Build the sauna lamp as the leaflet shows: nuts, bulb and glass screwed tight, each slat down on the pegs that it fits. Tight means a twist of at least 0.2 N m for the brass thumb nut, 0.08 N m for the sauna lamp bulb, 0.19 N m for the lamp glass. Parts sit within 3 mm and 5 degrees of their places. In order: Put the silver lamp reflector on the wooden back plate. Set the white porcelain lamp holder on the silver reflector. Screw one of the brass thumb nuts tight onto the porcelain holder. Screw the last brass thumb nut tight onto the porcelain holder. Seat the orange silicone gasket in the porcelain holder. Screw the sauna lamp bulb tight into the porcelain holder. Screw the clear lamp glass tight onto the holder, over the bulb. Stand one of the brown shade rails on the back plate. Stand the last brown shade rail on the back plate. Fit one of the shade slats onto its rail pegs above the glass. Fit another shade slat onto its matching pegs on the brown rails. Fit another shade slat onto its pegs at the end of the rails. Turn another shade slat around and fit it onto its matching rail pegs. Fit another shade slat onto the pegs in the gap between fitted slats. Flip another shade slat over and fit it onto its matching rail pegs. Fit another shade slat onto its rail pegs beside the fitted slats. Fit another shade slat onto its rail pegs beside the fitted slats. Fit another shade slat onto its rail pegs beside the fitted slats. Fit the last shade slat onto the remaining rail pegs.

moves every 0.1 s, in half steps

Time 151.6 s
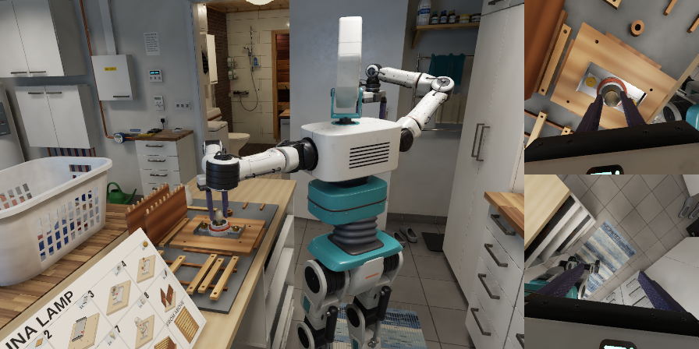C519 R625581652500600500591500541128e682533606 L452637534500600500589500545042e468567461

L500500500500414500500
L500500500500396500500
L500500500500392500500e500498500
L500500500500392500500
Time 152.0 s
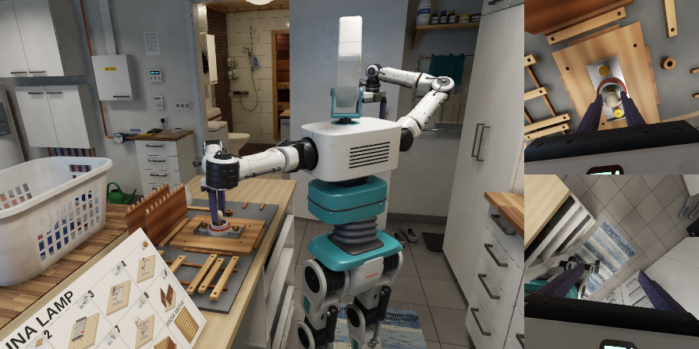C519 R625581652500600500591500541128e682532606 L452637534500600500530500595042e468567461

L500500500502392499500
L500500500502392499500e502498499
L500500500500392500500
L500500500500394500500
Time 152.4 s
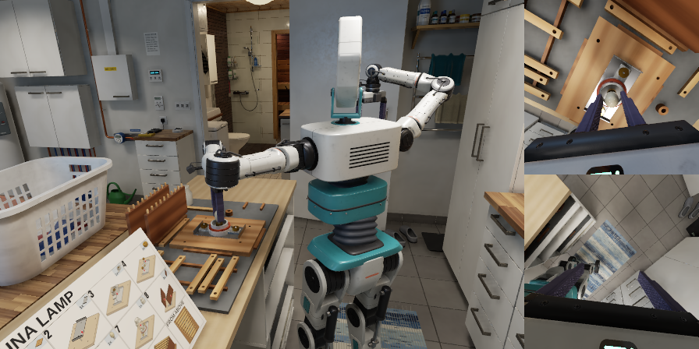C519 R625581652500600500591500541128e682532606 L452637534500600500450500586042e469566461

L500500500500394500500e500496500
L500500500500392500500
L500500500500392500500
L500500500500392500500e500498500
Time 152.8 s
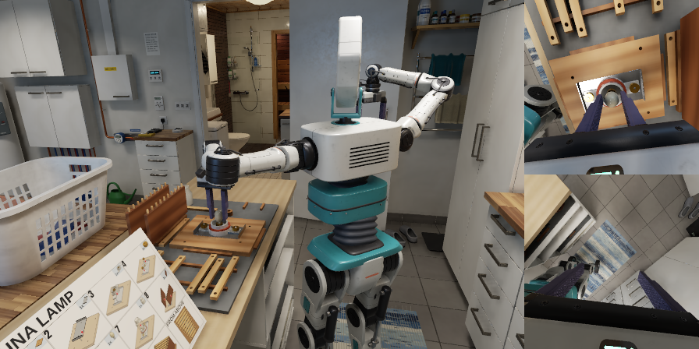C519 R625581652500600500591500541128e682532606 L452637534500600500402500521042e469564461

L500500500500392500500
L500500500500394500500
L500500500500394500500e502496499
L500500500500392500500
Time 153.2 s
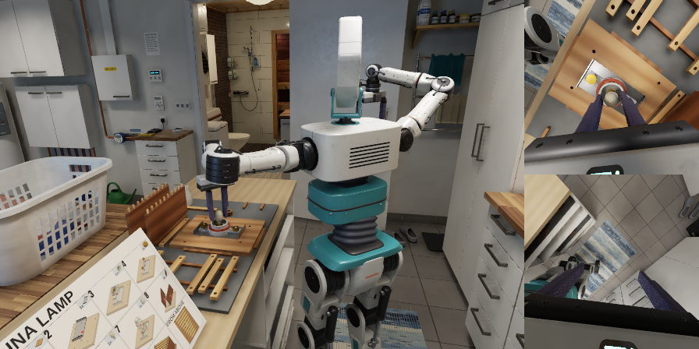C519 R625581652500600500591500541128e682532606 L452637534500600500419500442042e469563461

L500500500500392500500
L500500500500392500500e502496499
L500500500500392500500
L500500500500394500500
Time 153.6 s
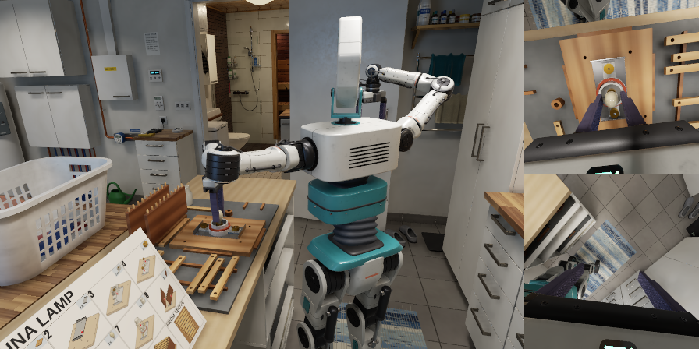C519 R625581652500600500591500541128e682533606 L452637534500600500488500401042e469562461

L500500500500400500500e500496500
L500500500500438500500
hold
L500500500500498500500
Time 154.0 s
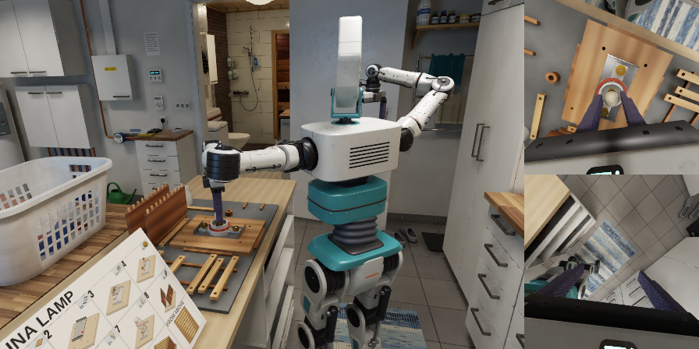C519 R625581652500600500591500541128e682532606 L452637534500600500526500403042e469561461

hold
L500500500500500500486
hold
hold
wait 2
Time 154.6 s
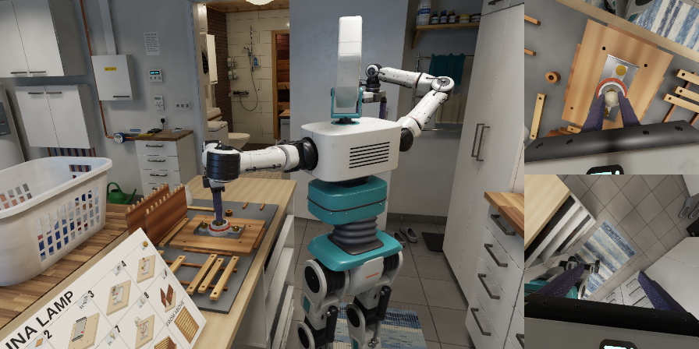C519 R625581652500600500591500541128e682532606 L452637534500600500526500403030e469561461

hold
L500500500500508500500
L500500500500546500500
L500500500500586500500
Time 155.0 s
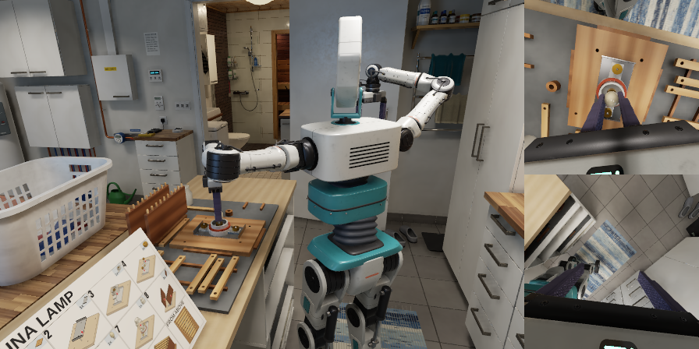C519 R625581652500600500591500541128e682532606 L452637534500600500502500400030e469561461

L500500500500602500500e499508498
L500500500500606500500
L500500500500606500500
L500500500501606502500e500508497
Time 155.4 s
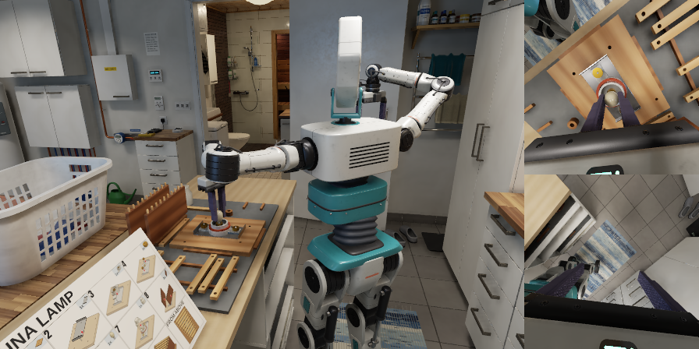C519 R625581652500600500591500541128e682532606 L452637534500600500428500430030e469562462

L500500500501606502500
L500500500500606500500
L500500500500606500500e498508501
L500500500500606500500
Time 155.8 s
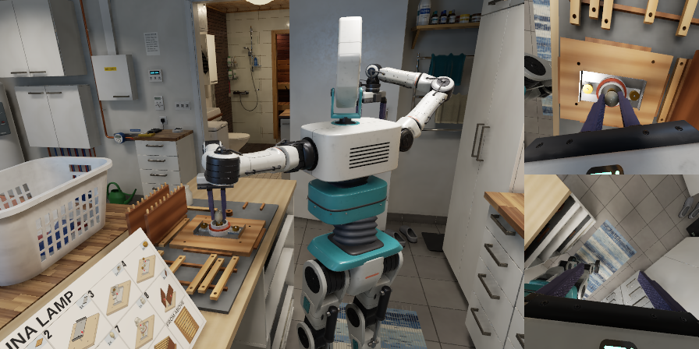C519 R625581652500600500591500541128e682533606 L452637534500600500400500505030e469564461

L500500500500606500500
L500500500500606500500e499508498
L499500498500606500500
L499500498500606500500
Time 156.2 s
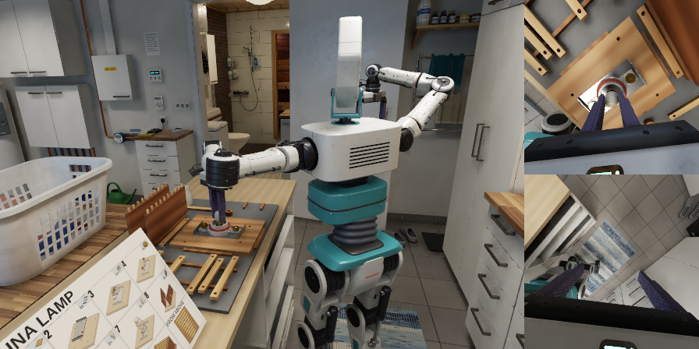C519 R625581652500600500591500541128e682532606 L452637534500600500436500576030e469565461

L499500498500606500500e498506501
L500500500500606500500
L500500500500606500500
L500500500500606500500e500506497
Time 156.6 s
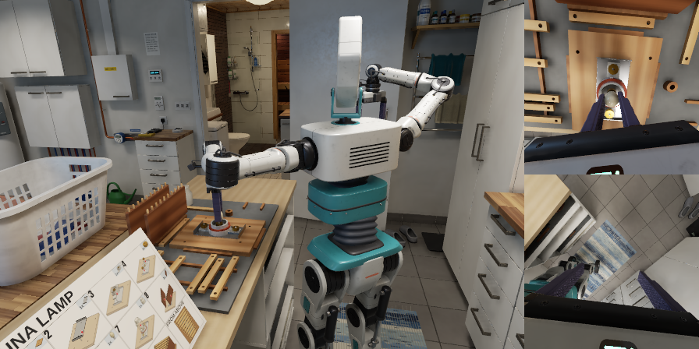C519 R625581652500600500591500541128e682532606 L452637534500600500512500599030e468566461

L498500501501606502500
L498500501500600500500
L500500500500562500500
hold
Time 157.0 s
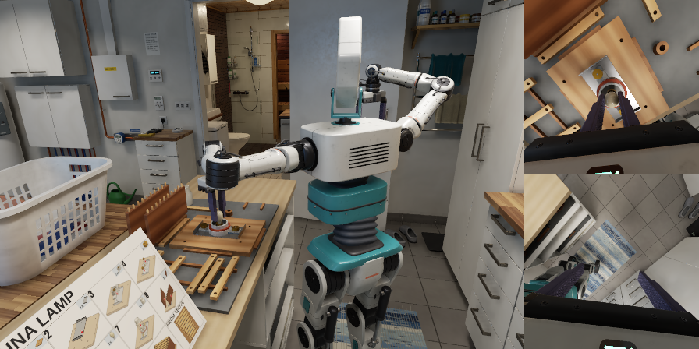C519 R625581652500600500591500541128e682533606 L452637534500600500564500577030e468566461

hold
hold
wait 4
L502500499500524500500e500508497
L502500499500544500500
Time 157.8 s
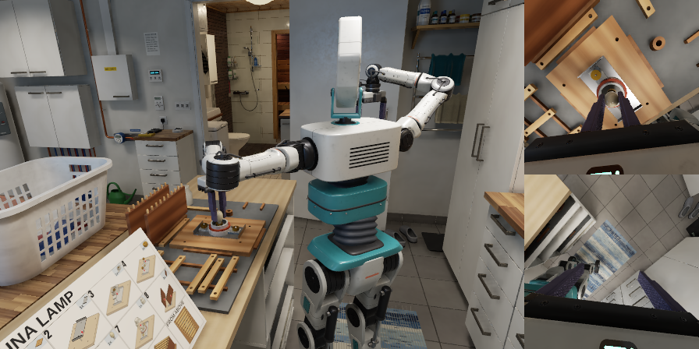C519 R625581652500600500591500541128e682532606 L452637534500600500573500568031e469567461

L499500498500532500500
L500500500
hold
hold
L500500500500524500500
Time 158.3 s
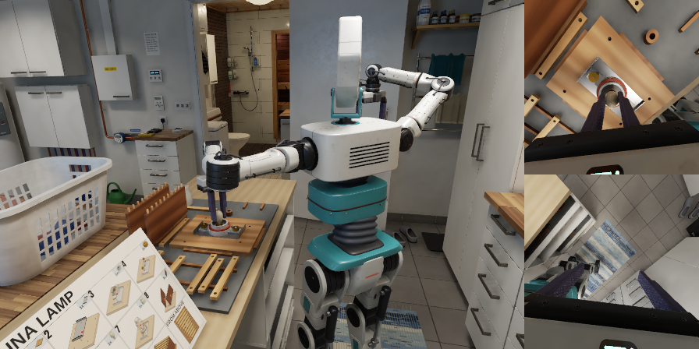C519 R625581652500600500591500541128e682532606 L452637534500600500579500562030e469567461

L500500500500544500500
L500500500500532500500
hold
hold
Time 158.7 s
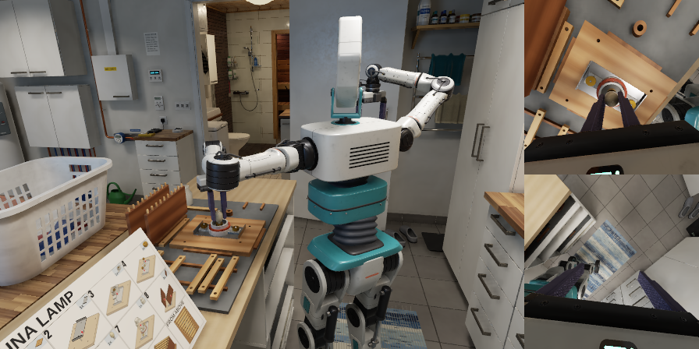C519 R625581652500600500591500541128e682532606 L452637534500600500590500544030e469567461

L500500500500500500512
hold
hold
hold
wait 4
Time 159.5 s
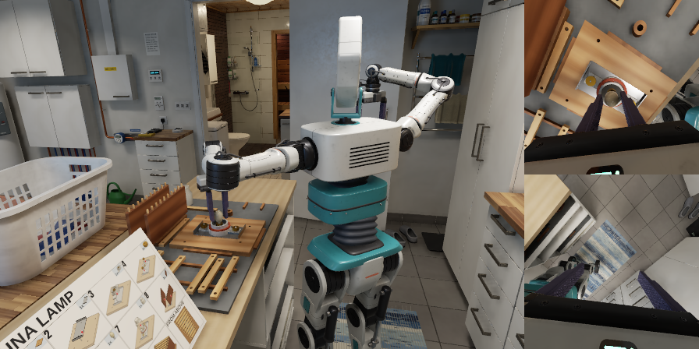C519 R625581652500600500591500541128e682532606 L452637534500600500590500544042e469567461

L500486500
L500470500
L498448501e496512501
L497432505500496500504
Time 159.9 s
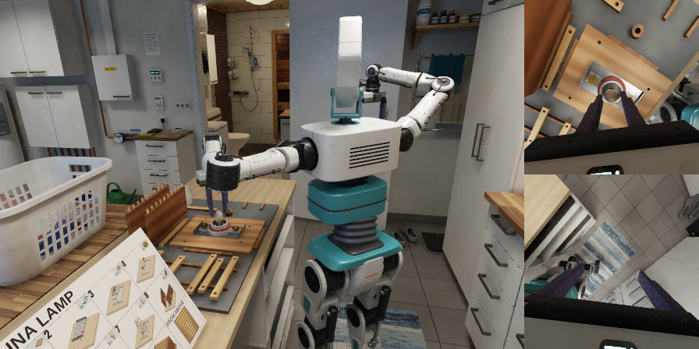C519 R625581652500600500591500541128e682532606 L452630534500600501590500544042e468568461

L486442521500478500500
L473464544499456498511
L456486570499430498500
L442502588500410500518
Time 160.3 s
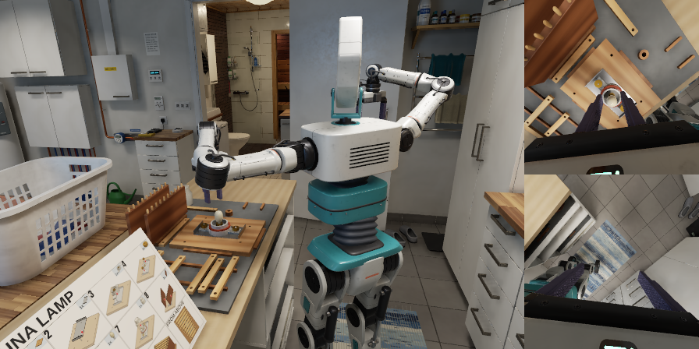C519 R625581652500600500591500541128e682533606 L446621544500600500571500571042e458569471

L438508597500402500500
L438508599500402500522
L438508599501402502500
L438508599500400503508
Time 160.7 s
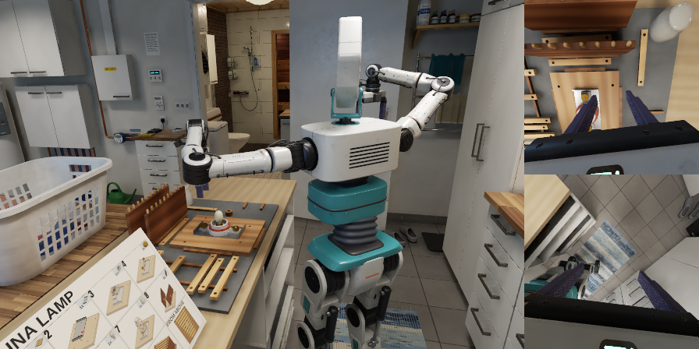C519 R625581652500600500591500541128e682533606 L432623565501600500503500600068e445574494

L437508601500400503500e471524609
L435506602501400502507
L435506599502400503500
L437508598501402504507
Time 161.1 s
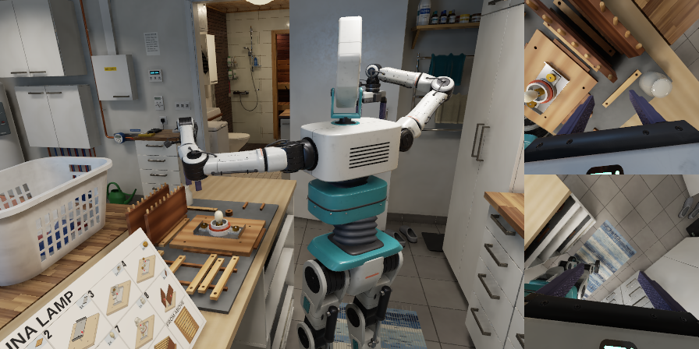C519 R625581652500600500591500541128e682532606 L418625587502600500432501573083e440579519

L437506595500406503500
L439506591500408503506
L449506578501420504500
L457508565502434506500
